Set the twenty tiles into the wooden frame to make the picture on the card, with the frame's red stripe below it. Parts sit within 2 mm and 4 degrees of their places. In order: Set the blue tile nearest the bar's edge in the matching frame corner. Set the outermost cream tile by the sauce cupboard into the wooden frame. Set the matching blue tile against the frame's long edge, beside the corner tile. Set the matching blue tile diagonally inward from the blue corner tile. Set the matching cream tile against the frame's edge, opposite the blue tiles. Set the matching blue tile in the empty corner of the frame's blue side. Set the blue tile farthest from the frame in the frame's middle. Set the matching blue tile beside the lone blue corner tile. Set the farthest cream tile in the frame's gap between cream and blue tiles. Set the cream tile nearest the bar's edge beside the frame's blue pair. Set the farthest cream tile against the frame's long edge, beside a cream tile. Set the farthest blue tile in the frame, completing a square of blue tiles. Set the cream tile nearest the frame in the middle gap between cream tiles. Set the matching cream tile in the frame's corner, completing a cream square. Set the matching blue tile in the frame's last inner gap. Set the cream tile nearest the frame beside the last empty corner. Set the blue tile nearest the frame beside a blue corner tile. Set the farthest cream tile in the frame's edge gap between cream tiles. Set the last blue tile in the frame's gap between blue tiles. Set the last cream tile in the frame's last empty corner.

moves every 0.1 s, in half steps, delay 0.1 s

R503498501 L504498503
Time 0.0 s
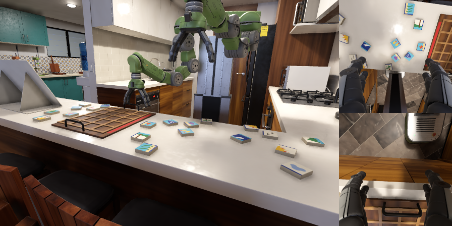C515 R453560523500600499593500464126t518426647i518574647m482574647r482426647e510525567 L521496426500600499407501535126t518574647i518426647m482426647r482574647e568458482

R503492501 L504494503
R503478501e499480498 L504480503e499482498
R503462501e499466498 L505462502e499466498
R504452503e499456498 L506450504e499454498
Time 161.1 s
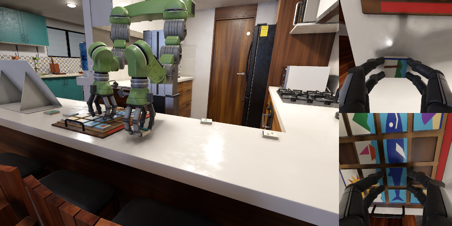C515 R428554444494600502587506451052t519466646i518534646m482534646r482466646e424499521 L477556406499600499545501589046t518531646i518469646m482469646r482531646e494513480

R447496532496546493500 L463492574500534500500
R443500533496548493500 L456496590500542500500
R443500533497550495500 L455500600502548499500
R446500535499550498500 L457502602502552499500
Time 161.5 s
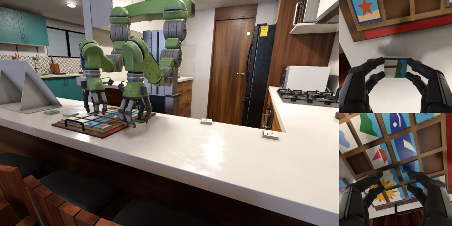C515 R417554450499600499567500426053t519465646i518534646m482534646r482466646e418504528 L469554421499600499566502575046t518531646i518469646m482469646r482531646e492519493

R445498533500550500500 L456502604502552499500
R444498534500548500500 L457500606502552499500
R443498533500548500500 L457500606502552499500
R443500533501550502500 L454500605503554501500
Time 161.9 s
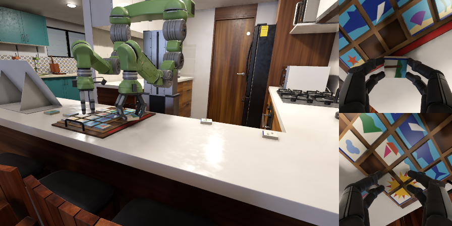C515 R405553457499600499537499407053t519465646i518534646m482534646r482466646e414508533 L460555442499600499589501546046t518531646i518469646m482469646r482531646e493521509

R445500533503550501500 L453500604503552501500
R445500533500548500500 L453500604503552498500
R446500531500548500500 L453500604503552498500
R446500531500548500500 L453498604502552496500
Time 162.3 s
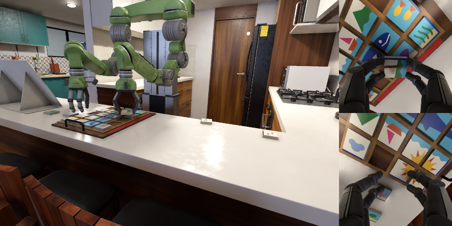C515 R394554463499600499502499400053t519465646i518534646m482534646r482466646e410510537 L450555462500600500599500511046t518531646i518469646m482469646r482531646e495520521

R445498533500548500500 L453500604501552495500
R448500534500548500500 L454504601502552492500
R457504529501542502500 L456504590505546490500
R466506521501530502500 L461502578505538490500
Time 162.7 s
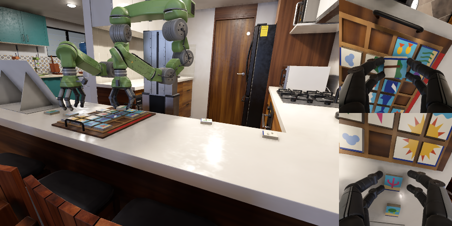C515 R383554470499600499468499405053t519465646i518534646m482534646r482466646e406513541 L441555483504600500597496475046t518531646i518469646m482469646r482531646e496517528

R478508511500518500500 L472500557504528491500
R490506503500508500500 L485500537503520493500
L495500519502510496500
Re500490500 L498500508
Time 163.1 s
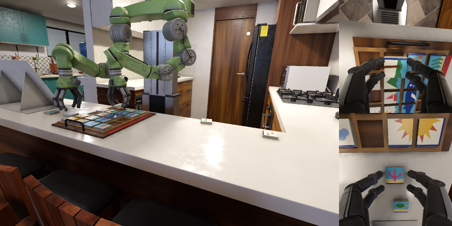C515 R378555471499600500457500410053t519465646i518534646m482534646r482466646e405514541 L435555493511599501590490458046t518531646i518469646m482469646r482531646e494513529

hold
hold
hold
hold
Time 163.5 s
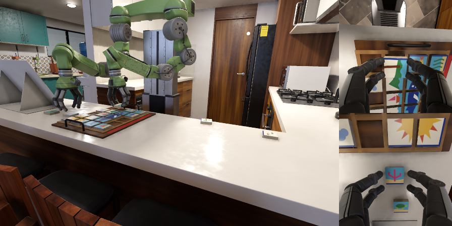C515 R379555471499600500457500410053t519465646i518534646m482534646r482466646e405512542 L435555494511599501590490457046t518531646i518469646m482469646r482531646e494513529

hold
hold
R504498502 L504500500
R505498501
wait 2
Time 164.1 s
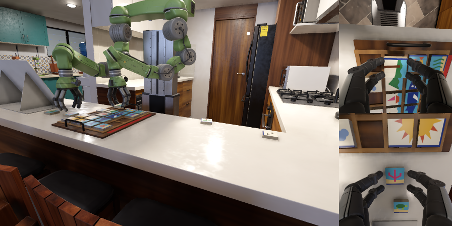C515 R379555471499600500457500409053t519465646i518534646m482534646r482466646e405512542 L435555493511599501590490457046t518531646i518469646m482469646r482531646e494513529

hold
R498508504t500497500i500504500m500504500r500496500 L504506502
R496520505500502500500 L507512503500502500500
R496528505 L505516501e504506502
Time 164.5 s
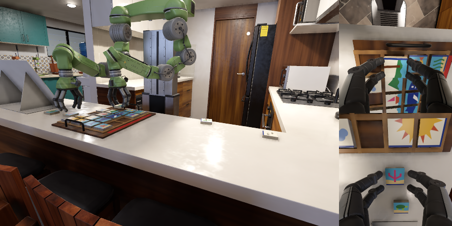C515 R379557472499600500457500410058t519463646i518537646m482537646r482463646e405513542 L436557493511599501590490457046t518531646i518469646m482469646r482531646e495515529

R499528503 L501514502e503500501
R501524502r500500501 L501512502
R501518502r500500501 L501508502
L496502500
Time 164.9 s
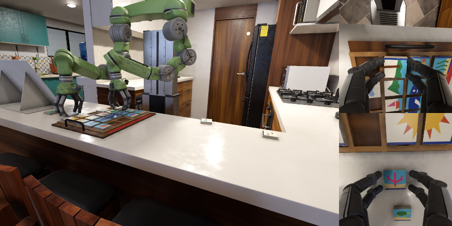C515 R378563472499600500457500410059t519463646i518538646m482538646r482462647e405516542 L436560493511599501590490457046t518531646i518469646m482469646r482531646e495515529

L493500500498500501500e495496499
L497500502496500505500e508500505
L505502504493500511500e521510511
hold
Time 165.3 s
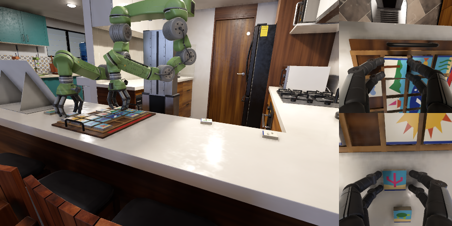C515 R378563472499600500457500410060t519463646i518538646m482538646r482462647e405516543 L435560493508600498590492457046t518531646i518469646m482469646r482531646e497516530

hold
hold
R501500502
hold
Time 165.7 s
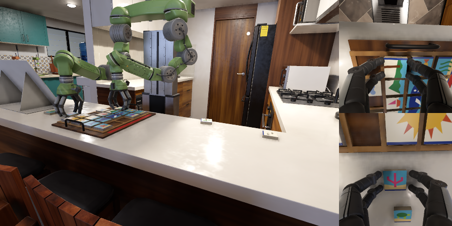C515 R378563472499600500457500410060t519463646i518538646m482538646r482462647e405517543 L435560493506600498590493457046t518531646i518469646m482469646r482531646e498516531

hold
Rt500505501i500495501m500495501r500505500 Lt500492498i500512497m500512497r500488497
R502498503 Lt500501500i500501500m500501500r500499500
Rt500505500i500495500r500505500 Li500499500m500499500r500501500
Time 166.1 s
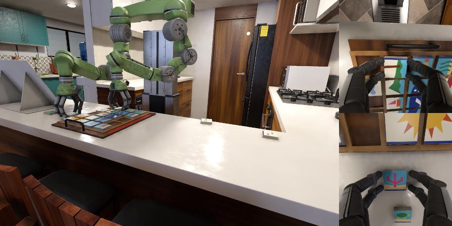C515 R378563472499600500457500410053t519466647i518535647m482535647r482465647e405517543 L435560493506600498590493457048t518532646i518468646m482468646r482532646e498516531

Rt500505500i500495500m500495500r500505500 Lt500501500i500499500m500499500r500501500
Rt500504499i500495499m500495499r500505499 Lt500501500i500498500m500499500r500501500
Rt500510498i500486497m500486497r500514497 Li500499500m500499500
Rt500516496i500477494m500478494r500522494
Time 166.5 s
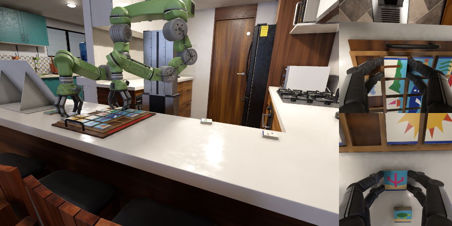C515 R378563472499600500457500410048t519469647i518533647m482532647r482468647e405517543 L435560493506600498590493457051t518534647i518466647m482466647r482534646e498516531

Rt500517495i500475493m500476493r500524493
Rr500523493
Lr500501500
Lt500501500
L501498502
R502492503 L500494500
R502482503 L500488500
